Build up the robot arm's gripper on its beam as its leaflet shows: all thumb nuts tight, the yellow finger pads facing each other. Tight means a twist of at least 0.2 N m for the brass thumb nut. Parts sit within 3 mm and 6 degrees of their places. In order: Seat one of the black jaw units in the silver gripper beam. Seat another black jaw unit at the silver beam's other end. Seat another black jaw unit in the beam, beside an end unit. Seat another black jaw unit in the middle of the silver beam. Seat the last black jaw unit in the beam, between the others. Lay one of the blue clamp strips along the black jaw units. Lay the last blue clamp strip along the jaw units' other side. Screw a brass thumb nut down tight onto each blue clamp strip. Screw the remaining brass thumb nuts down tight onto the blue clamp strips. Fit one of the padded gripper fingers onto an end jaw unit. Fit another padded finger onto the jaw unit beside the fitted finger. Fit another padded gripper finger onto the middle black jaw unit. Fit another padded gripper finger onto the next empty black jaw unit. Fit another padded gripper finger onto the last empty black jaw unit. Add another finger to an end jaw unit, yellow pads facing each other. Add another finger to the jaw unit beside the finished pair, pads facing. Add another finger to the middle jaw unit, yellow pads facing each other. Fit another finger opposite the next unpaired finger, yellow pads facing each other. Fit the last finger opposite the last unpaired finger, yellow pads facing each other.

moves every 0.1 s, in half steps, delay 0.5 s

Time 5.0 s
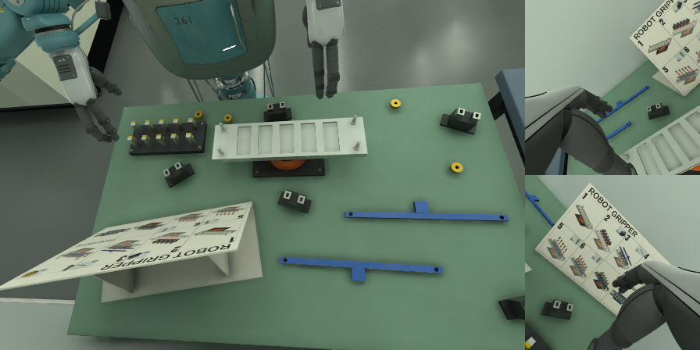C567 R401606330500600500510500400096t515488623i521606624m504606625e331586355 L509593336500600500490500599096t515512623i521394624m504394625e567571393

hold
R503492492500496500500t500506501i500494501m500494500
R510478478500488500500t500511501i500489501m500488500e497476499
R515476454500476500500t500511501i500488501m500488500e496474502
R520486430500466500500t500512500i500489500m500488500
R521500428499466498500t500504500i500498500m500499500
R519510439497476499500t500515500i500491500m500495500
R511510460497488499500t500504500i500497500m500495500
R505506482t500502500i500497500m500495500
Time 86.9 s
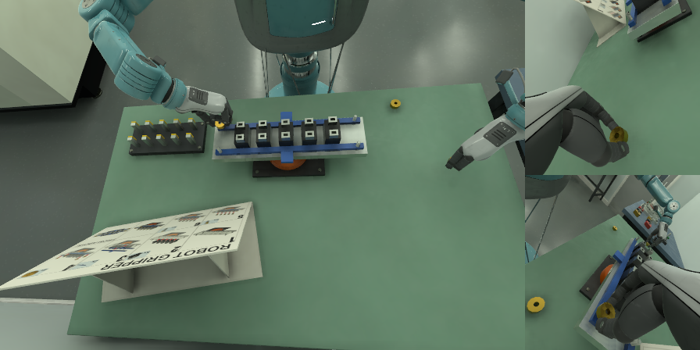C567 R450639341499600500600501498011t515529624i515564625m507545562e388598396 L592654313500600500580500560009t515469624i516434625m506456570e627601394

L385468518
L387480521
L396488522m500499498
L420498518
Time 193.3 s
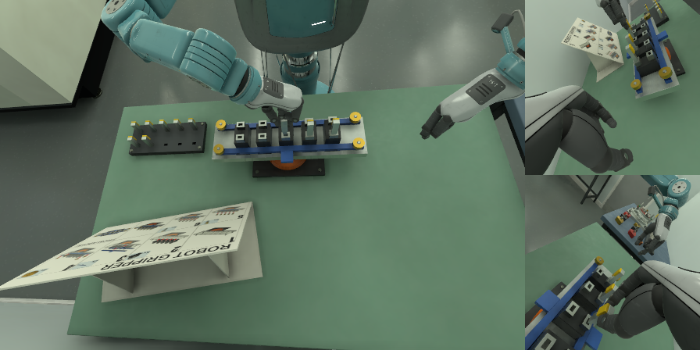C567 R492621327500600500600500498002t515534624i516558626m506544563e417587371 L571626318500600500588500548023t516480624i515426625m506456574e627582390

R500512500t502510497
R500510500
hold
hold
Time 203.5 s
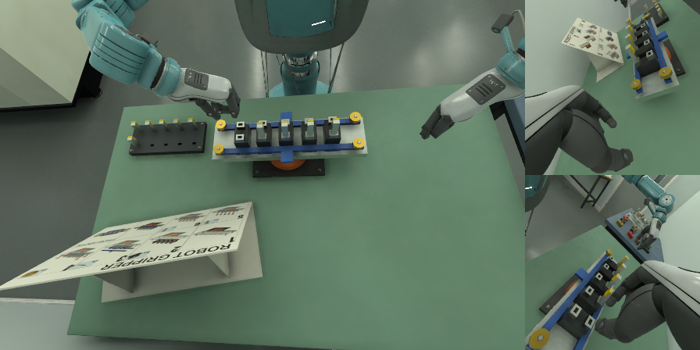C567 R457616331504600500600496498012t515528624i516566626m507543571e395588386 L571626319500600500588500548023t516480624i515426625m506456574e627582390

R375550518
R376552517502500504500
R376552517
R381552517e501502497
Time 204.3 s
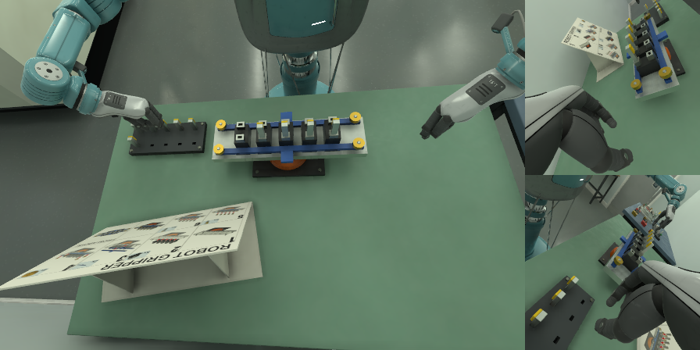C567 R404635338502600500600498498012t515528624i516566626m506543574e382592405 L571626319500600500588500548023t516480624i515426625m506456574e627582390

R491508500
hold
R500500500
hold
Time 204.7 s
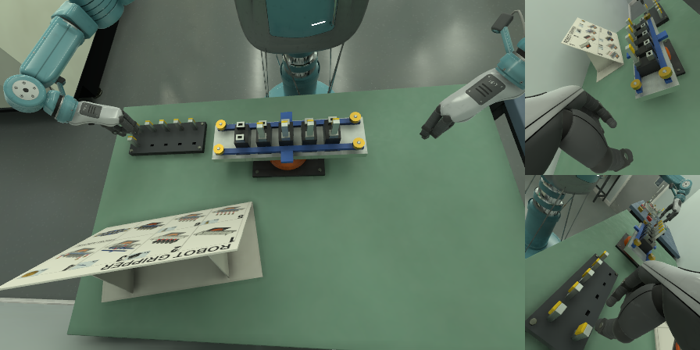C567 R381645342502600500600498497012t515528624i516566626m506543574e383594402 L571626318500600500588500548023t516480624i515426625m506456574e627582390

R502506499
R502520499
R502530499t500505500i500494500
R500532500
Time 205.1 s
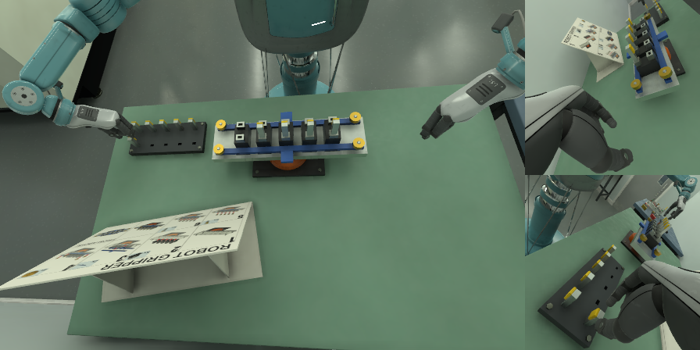C567 R378648342500600500600500498012t515528624i516566626m506543574e384594400 L571626319500600500588500548023t516480624i515426625m506456574e627582390

R500524500t500505500i500493500
R500512500t500505500i501493500
Rt500505500i501493500
Rt500502499i501496498
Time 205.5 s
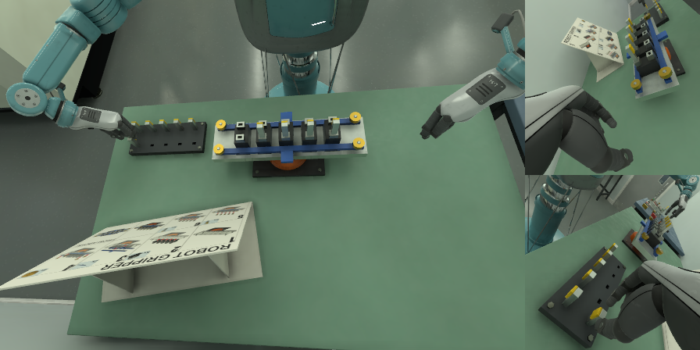C567 R378650342500600500600500498012t515528624i516566626m506543574e385595400 L571626319500600500588500548023t516480624i515426625m506456574e627582390

R500498500t500506498i501492497m500500498
R500492500t501511496i502489495m500500497
R500478500i501490496m500500497
R500466500t501512496i501489496m500500497
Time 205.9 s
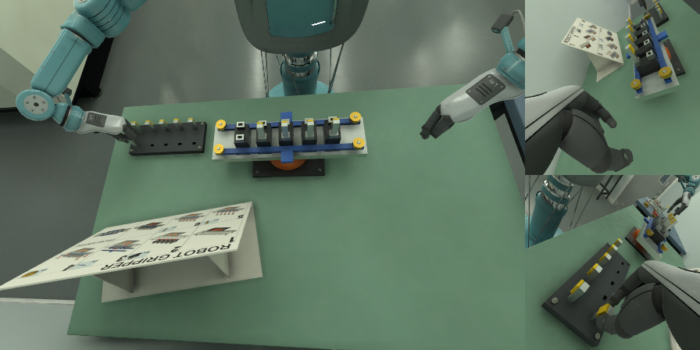C567 R378654342500600500600500498003t515533625i516559627m506543574e386597399 L571626319500600500588500548023t516480624i515426625m506456574e627582390

R513462499m500500497
R533464494t501511497m500500497
R561462489m500500497
R589454485499500498500e487488519
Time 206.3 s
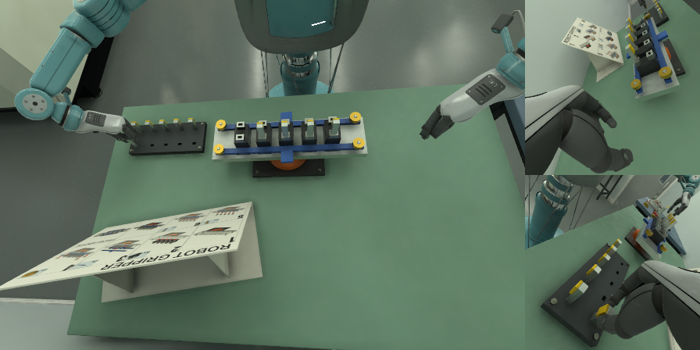C567 R378653342500600500600500498002t515533624i516558626m506543572e385597400 L571626318500600500588500548023t516480624i515426625m506456574e627582390

R610444482m500500497e490482513
R619438483
R620436480m500500497
R618432476
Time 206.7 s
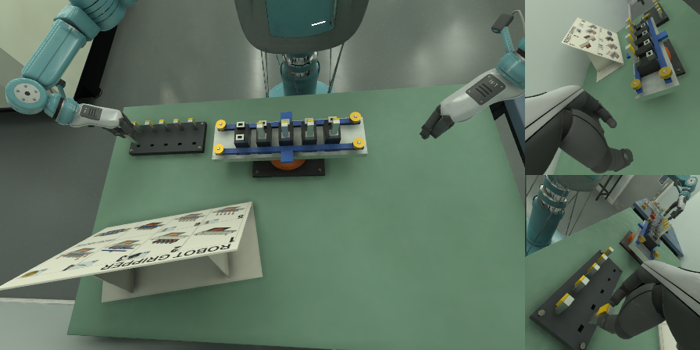C567 R381646342499600500600501498002t515534624i516558626m506544569e383594402 L571626319500600500588500548023t516480624i515426625m506456574e627582390

R617432473
R615438473m500501499
R619454474e536484447
R627474475e540486447
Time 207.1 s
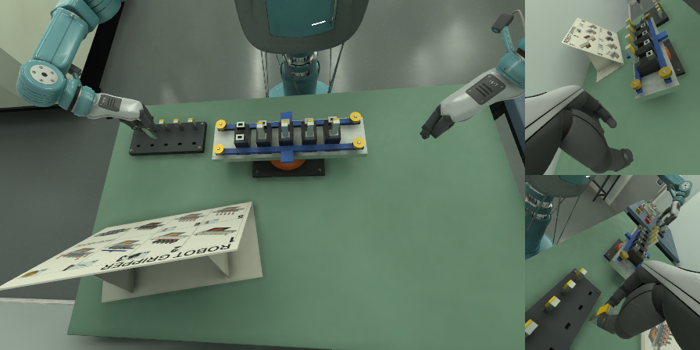C567 R405634338499600500600501498002t515534624i516558625m506544565e381591405 L571626319500600500588500548023t516480624i515426625m506456574e627582390

R630492478
R627502481
R609508485
R582512488
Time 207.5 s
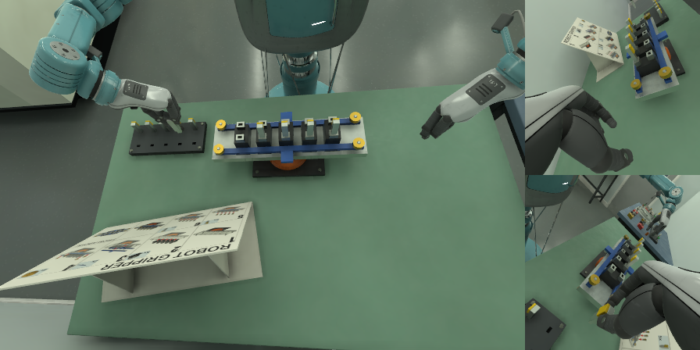C567 R429621333499600500600501498002t515534624i516558625m506544563e386589397 L571626319500600500588500548023t516480624i515426625m506456574e627582390

R550512493
hold
hold
hold
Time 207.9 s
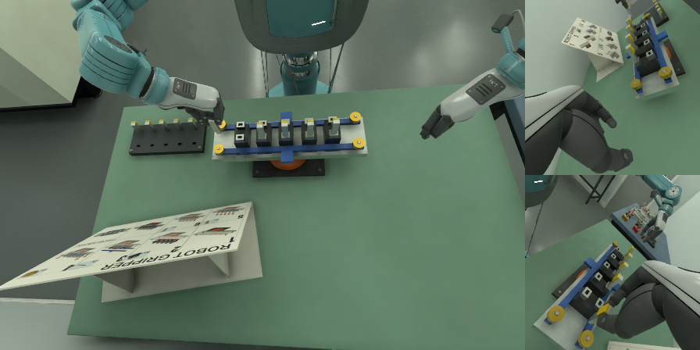C567 R456619328499600500600501498003t515534624i516558625m506545563e396588386 L571626319500600500588500548023t516480624i515426625m506456574e627582390

R500500500
hold
R500504500
R500506500
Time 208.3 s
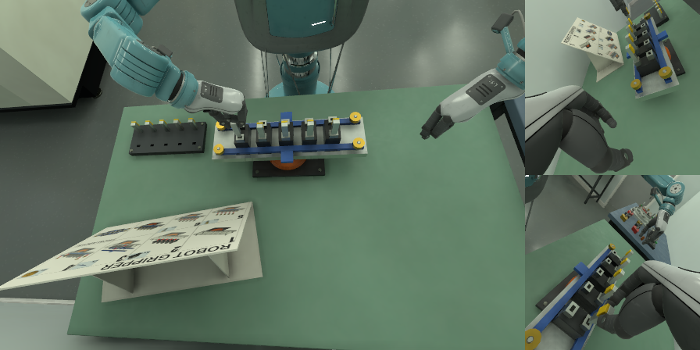C567 R464621327500600500600500498003t515534624i516558625m506545563e402589381 L571626318500600500588500548023t516480624i515426625m506456574e627582390

R500508500
R500510500
R500512500
R500512500
R500510500
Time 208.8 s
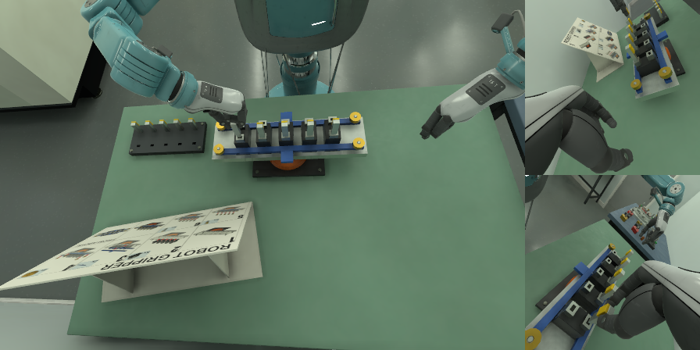C567 R464621327500600500600500498003t515534624i516558625m506545563e401590381 L571626319500600500588500548023t516480624i515426625m506456574e627582390

R500508500
R500506500
hold
hold
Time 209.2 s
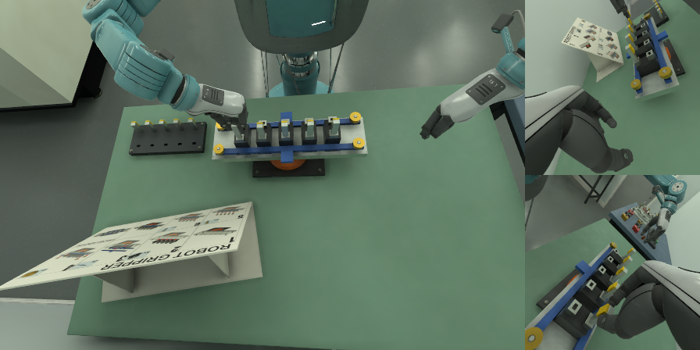C567 R464623327500600500600500498003t515534624i516558625m506545563e401591381 L571626319500600500588500548023t516480624i515426625m506456574e627582390

hold
R500502500t501506499i501494499
Rt500501500i500499500
R500502500t500499500i500501500
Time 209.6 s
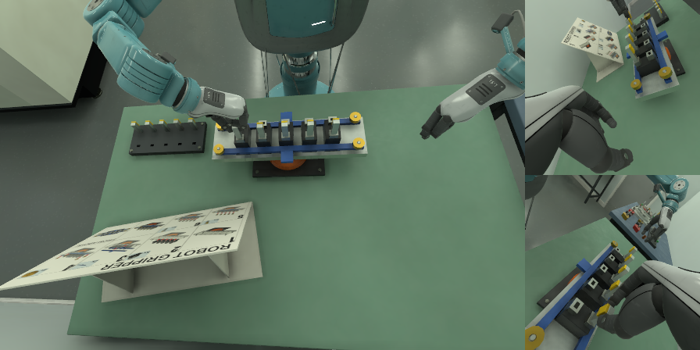C567 R464625327500600500600500498003t515534624i516558625m506545563e401591381 L571626319500600500588500548023t516480624i515426625m506456574e627582390

Rt500498499i500501499
R500498500t500498499i500502499
R500490500t500497500i499503500
R500476500t500495500i499507500m500500502
R500466500500502500500t500496500m500499507e499478498
R494458501500510500500t500498500i500503500m500500505
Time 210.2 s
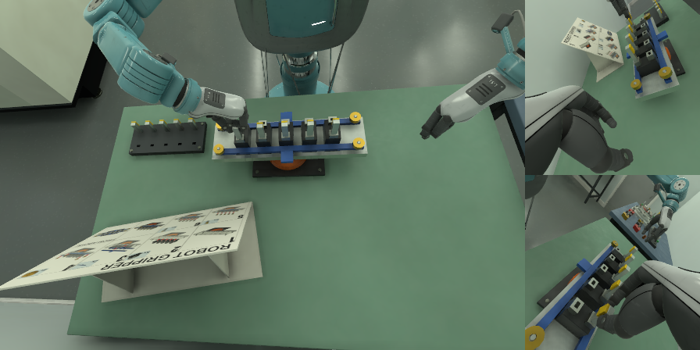C567 R464625327500600500600500498004t515533625i516559626m506545563e401592381 L571626319500600500588500548023t516480624i515426625m506456574e627582390

R482456504500522500500i500501500m500500503
R465468511500542500500m500500502
R449482518500562500500m500500502
R435496526500576500500m500500502
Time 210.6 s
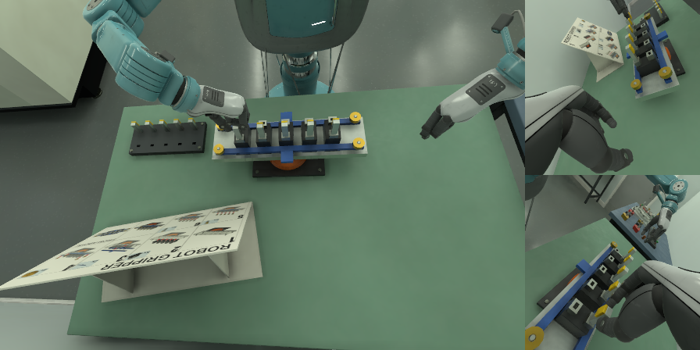C567 R464623327500600500600500498010t515529624i515563626m506545564e401591381 L571626319500600500588500548023t516480624i515426625m506456574e627582390

R428504530499582498500m500500502
R424512531501586497500m500500502
R422518532502588499500m500500502
R420522531502588499500m500500502
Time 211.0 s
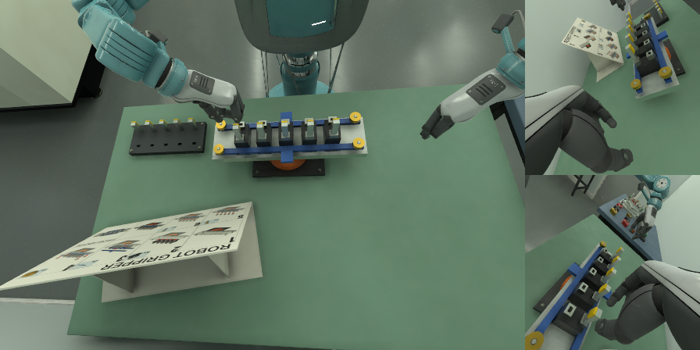C567 R461615328499600500598500482013t515527624i515567625m507544569e397586385 L571626318500600500588500548023t516480624i515426625m506456574e627582390

R418524532500586500500
R418526532500586500500m500500502
R418530532500588500500
R419532529500588500500
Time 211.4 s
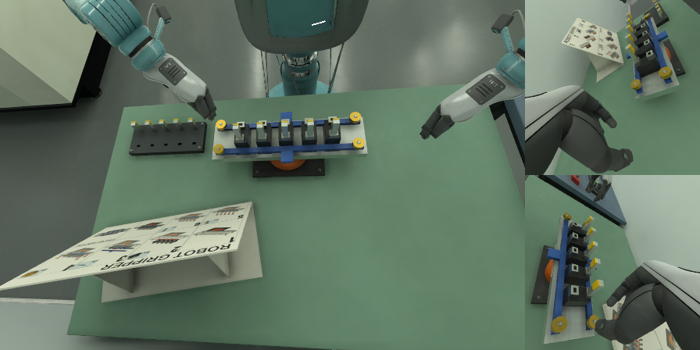C567 R446616334500600500572500431013t515527624i515567625m507544572e383585402 L571626319500600500588500548023t516480624i515426625m506456574e627582390

R418534527502586499500
R418536527502586499500
R417538526500588500500e500500504
R419540525500588500500
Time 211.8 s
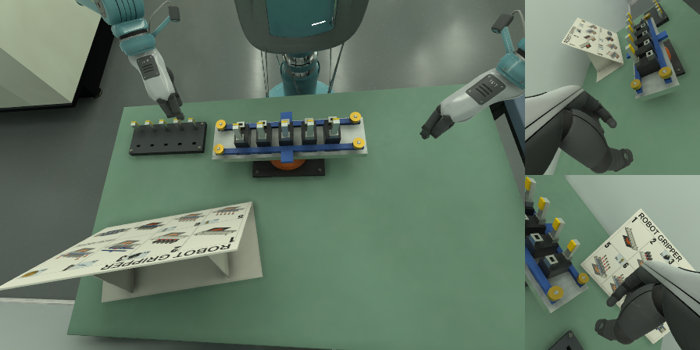C567 R429621340499600500518500402013t515527624i515567625m507544574e376585417 L571626319500600500588500548023t516480624i515426625m506456574e627582390

R421540524500588500500
R423544523503588501500
R423546519501586502500
R427548517501578502500
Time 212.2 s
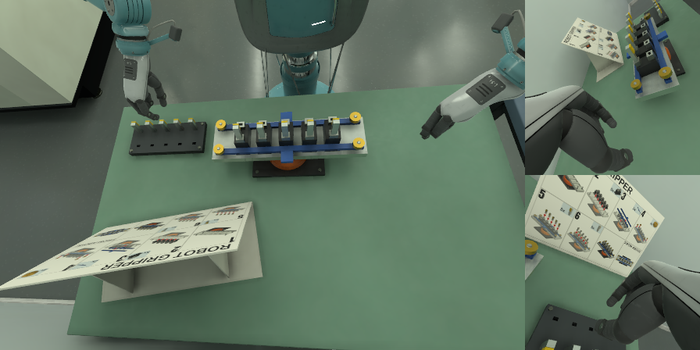C567 R412627346500600500457500410013t515527624i515567625m507544574e374585424 L571626319500600500588500548023t516480624i515426625m506456574e627582390

R432546515502566499500
R444542512502544499500
R456534509501524502500
R476520504501510502500
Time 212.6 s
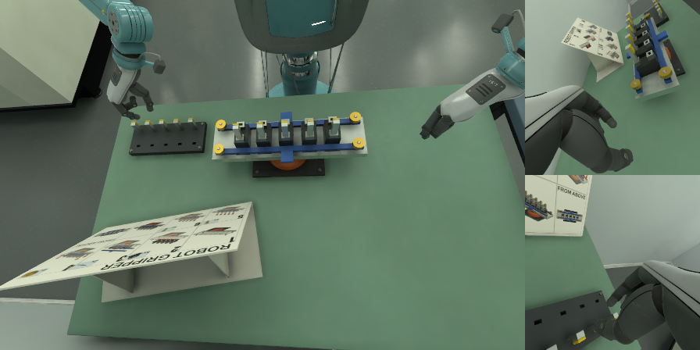C567 R395636351500600500412500453013t515527624i515567625m507544575e374586423 L571626319500600500588500548023t516480624i515426625m506456574e627582390

R492506501
hold
hold
hold
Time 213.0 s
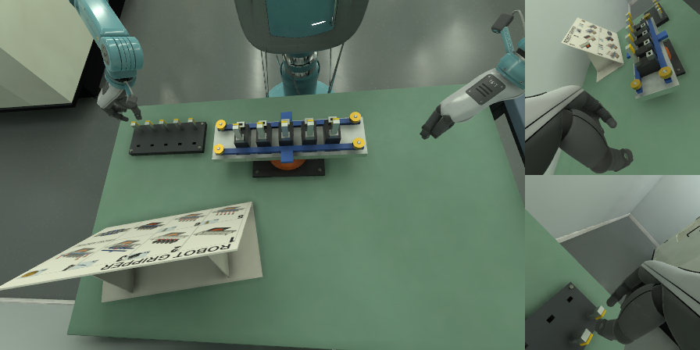C567 R381645354501600500400501498013t515527624i515567625m507544575e375589421 L571626318500600500588500548023t516480624i515426625m506456574e627582390

R500514500
R500528500t500502500i500497500
R500534500t500504500i500495500
R502530499t500504500i500495500
R502518499t500504500i500495500
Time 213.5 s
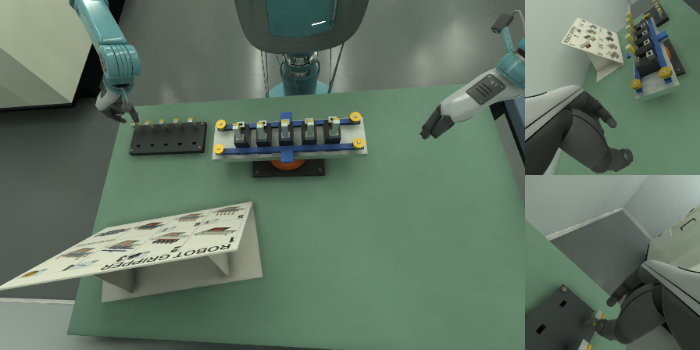C567 R378648355500600500400500502013t515527624i515567625m507544575e375590421 L571626319500600500588500548023t516480624i515426625m506456574e627582390

R500506500t500504500i501495500
Rt500504500i501494500
Rt500501500i500499500
R500494500t500503499i500496498m500500499
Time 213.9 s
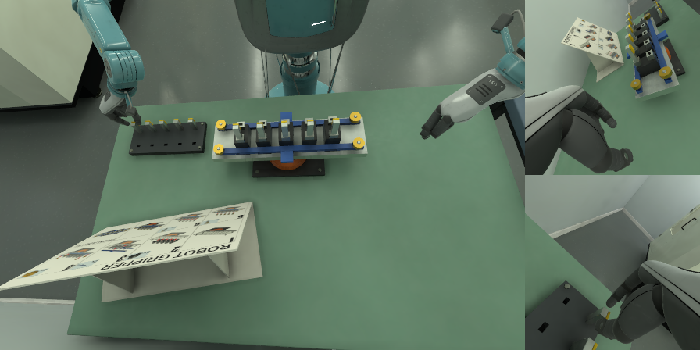C567 R378652355500600501400500502010t515529624i515564626m507544575e375591420 L571626319500600500588500548023t516480624i515426625m506456574e627582390

R500486500t501507498i501492497m500500497
R500472500t501510497i502489496
R502462499m500500497
R512448497500494500500t501510497m500500497
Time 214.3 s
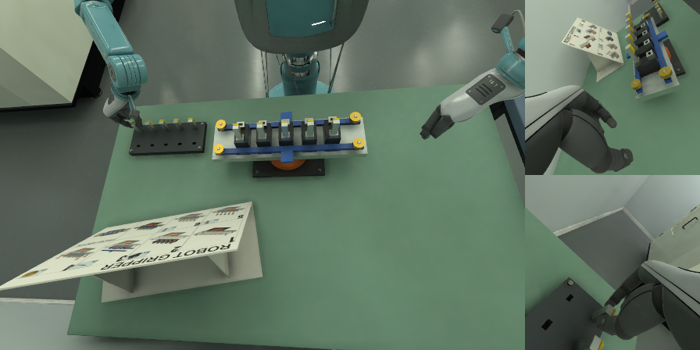C567 R378654355500600500400500502004t515533624i516559626m507544575e375592420 L571626319500600500588500548023t516480624i515426625m506456574e627582390

R524438496500484500500m500500497e497478503
R543426494500464500500m500500497
R560420491500446500500
R576424488500428500500m500500497
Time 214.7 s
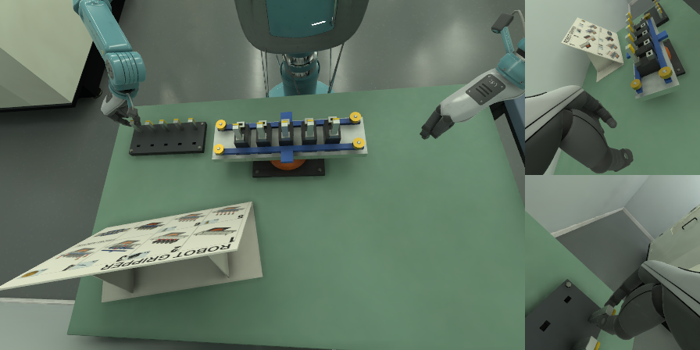C567 R378652355500600500400500502003t515533624i516558625m507544572e375591420 L571626319500600500588500548023t516480624i515426625m506456574e627582390

R589434483500418500500
R601446482500414500500m500500497
R612458481502414499500
R620468480502414499500m500501497
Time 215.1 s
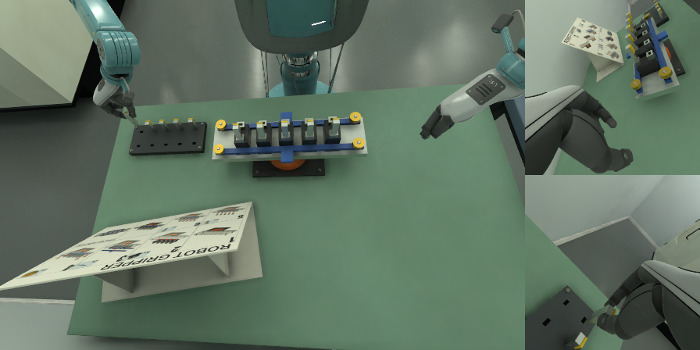C567 R381641354500600500400500494002t515534624i516558625m507544569e374587422 L571626318500600500588500548023t516480624i515426625m506456574e627582390

R626474479501414497500
R628480478499414498500e514494457
R629486480499416498500
R631490480501418497500
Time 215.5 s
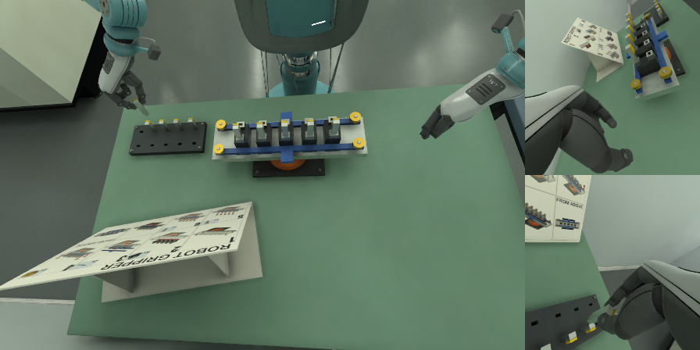C567 R401625351499600500421499438002t515534624i516558625m507544566e374584423 L571626319500600500588500548023t516480624i515426625m506456574e627582390

R631494480501418497500
R631496480501418497500
R631498480501418497500e549504422
R631500480501420497500e559504420
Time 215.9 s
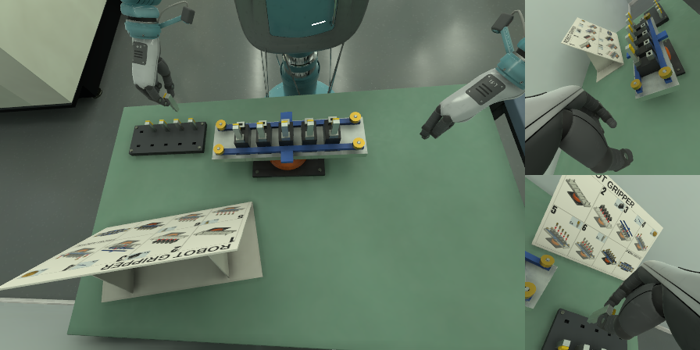C567 R426619347499600500472500404003t515534624i516558625m507545563e376584415 L571626319500600500588500548023t516480624i515426625m506456574e627582390

R633500479499420498500e570506417
R632502481499420498500
R632504481501420497500
R632506481502422499500
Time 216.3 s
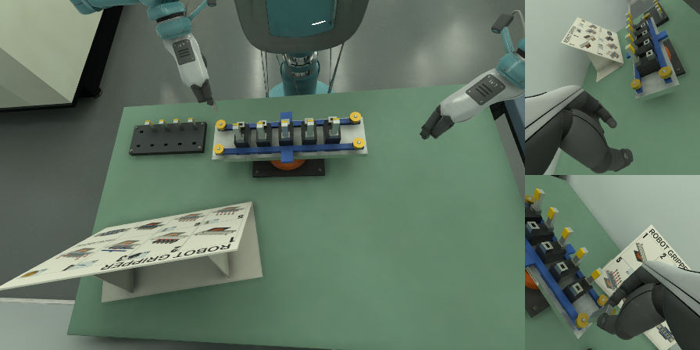C567 R453617343499600500531500405003t515534624i516558625m507545563e383585401 L571626318500600500588500548023t516480624i515426625m506456574e627582390

R630508482499424498500
R622508484499438498500
R609510485497456499500
R585514489497474499500e585498476
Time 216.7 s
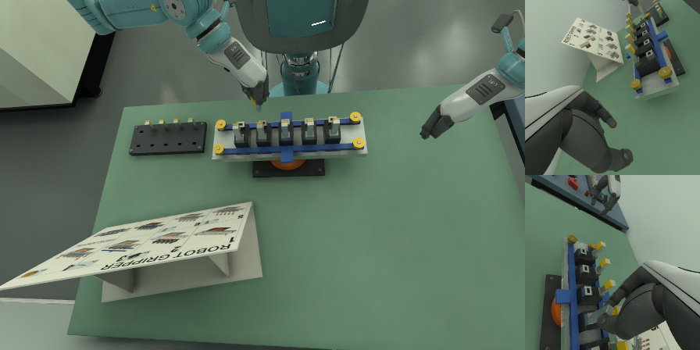C567 R477617340499600500573501432003t515534624i516558625m507545563e398585384 L571626319500600500588500548023t516480624i515426625m506456574e627582390

R558516492497488499500
R529510496
R510502498500500500500
R500500500500500500500
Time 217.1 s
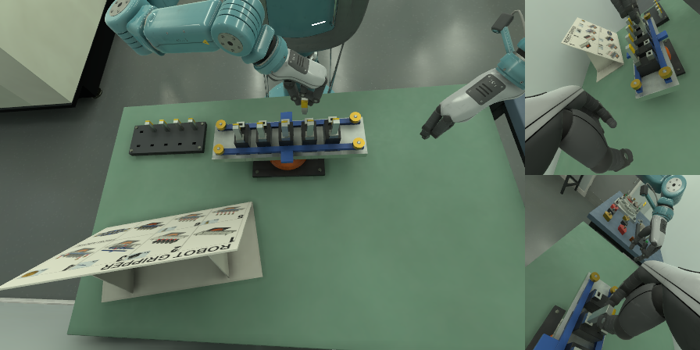C567 R507618336500600501599500485003t515534624i516558625m507545563e422588369 L571626318500600500588500548023t516480624i515426625m506456574e627582390

hold
R500500500
hold
R502502499
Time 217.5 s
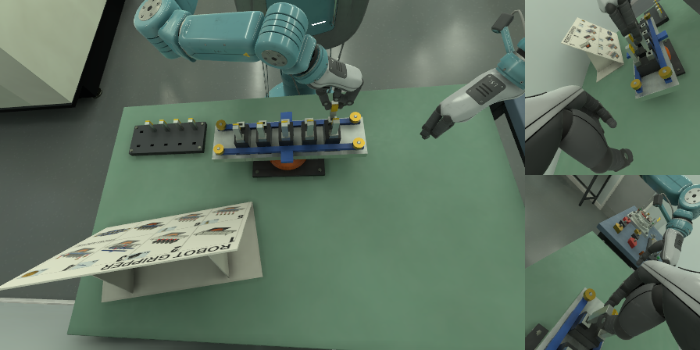C567 R520621334500600500600500498003t515534624i516558625m507545563e436588366 L571626319500600500588500548023t516480624i515426625m506456574e627582390

R502506499
hold
R500506500
R500508500
R500510500
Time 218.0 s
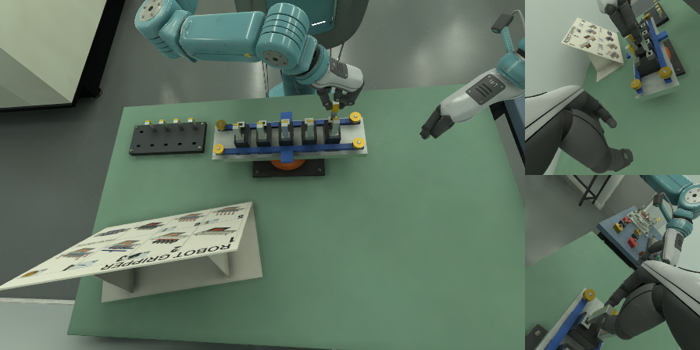C567 R521621334500600500600500498003t515534624i516558625m507545563e436588366 L571626319500600500588500548023t516480624i515426625m506456574e627582390

R500512500
R500512500t502510497i501491497
R500510500
R500506500
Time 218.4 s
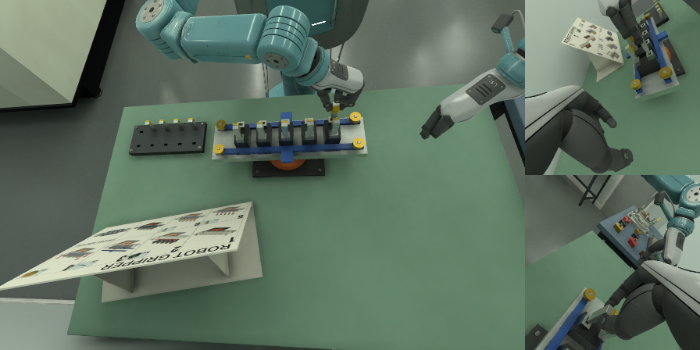C567 R521622334500600500600500498003t515534624i516558625m507545563e436589366 L571626319500600500588500548023t516480624i515426625m506456574e627582390

R500504500
hold
hold
hold
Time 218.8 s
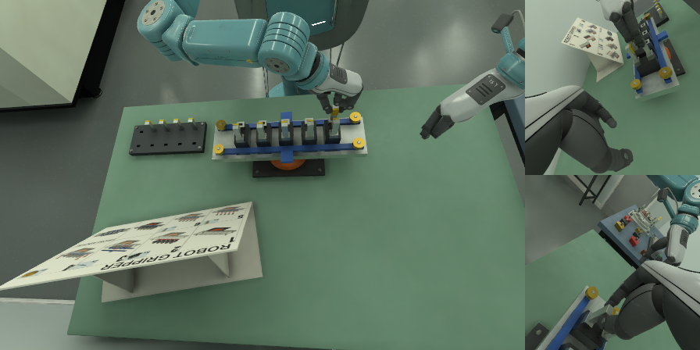C567 R521625334500600500600500498003t516534624i516558625m507545563e436590366 L571626319500600500588500548023t516480624i515426625m506456574e627582390

R500502500t501505499i501495499
Rt499500500i500499500
R500502500t500499500i500501500
Rt500498500i500501500
R500498500t500498500i500502500
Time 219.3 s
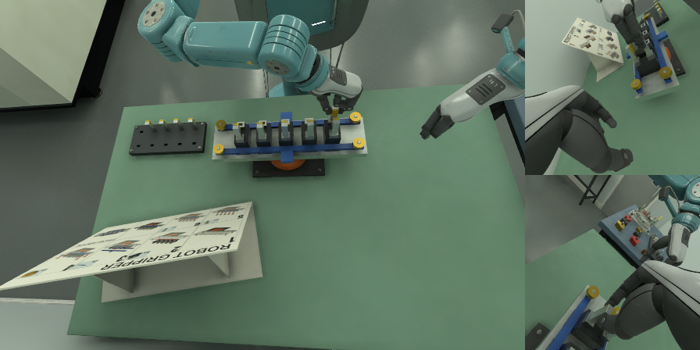C567 R521625334500600500600500498003t516534624i516558625m507545563e436591366 L571626319500600500588500548023t516480624i515426625m506456574e627582390

R500492500t500497500i499503500
R500478500t500496500i499506500m500499504
R498466501t500497500
R484460503500506500500m499499508
R464462507500516500500m499500505
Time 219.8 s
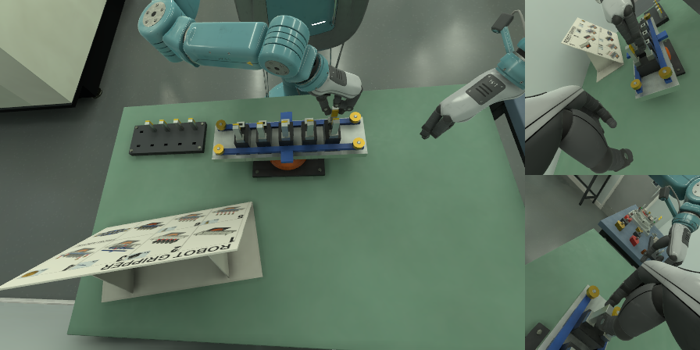C567 R521626334500600500600500498006t516532624i516560626m507545563e436591366 L571626319500600500588500548023t516480624i515426625m506456574e627582390

R435468511500534500500m500501504
R411476517502552499500m500500502e400480531
R393486519502570499500m500500502e384478545
R382494519502584499500m500500502
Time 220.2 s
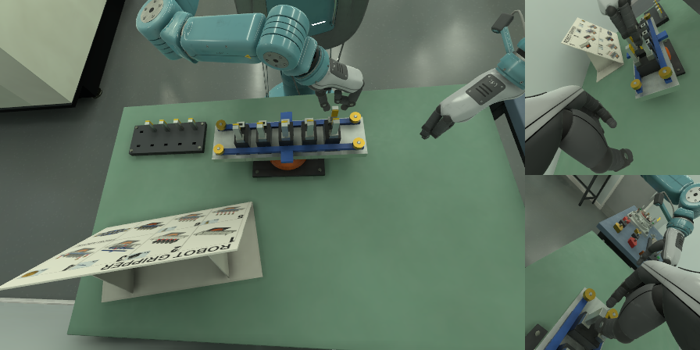C567 R520621334500600500600500497012t515528624i515565626m507544566e436589366 L571626319500600500588500548023t516480624i515426625m506456574e627582390

R377504519502590499500m500500502
R377508519503590501500
R375512520503590501500
R373516519501590502500
